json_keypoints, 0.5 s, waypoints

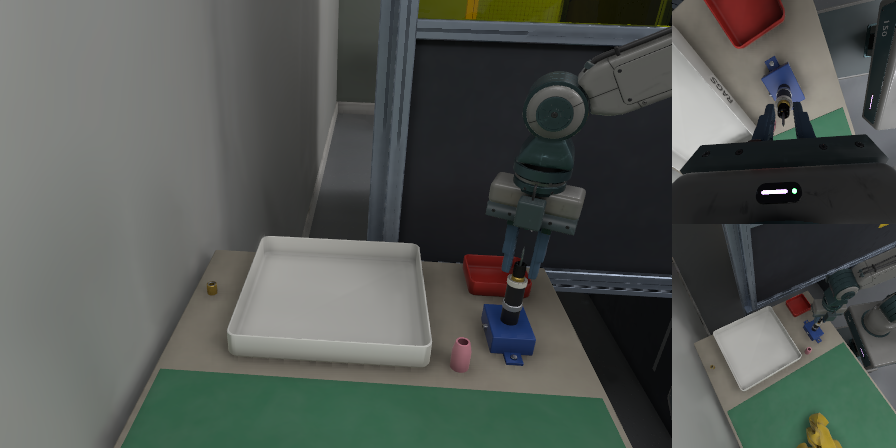R 432 -1 125, 1 0 -100, -99 10 -1, 25. Camera 438 699 523, 32 -83 -46, -93 -37 2
{"arm": {"points": [430.8, -0.6, 245.2, 454.0, -3.2, 125.4, 409.6, 1.2, 125.0]}}

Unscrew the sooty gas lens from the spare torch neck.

{"arm": {"points": [431.2, -0.7, 245.0, 442.2, -1.0, 125.0, 422.2, -1.4, 124.9]}}
